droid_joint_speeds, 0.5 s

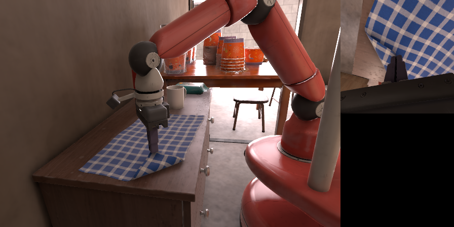R joints -59 31 26 87 -15 65 7, 184 531 506, 1 0 -100, 99 -16 1, 1. Torso joints 100. Camera -253 737 775, 80 -48 -35, -53 -85 -5

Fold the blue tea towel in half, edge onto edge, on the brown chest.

[0.24, -0.04, -0.21, 0.01, 0.08, -0.07, 0.23, 1.00, 0.000]
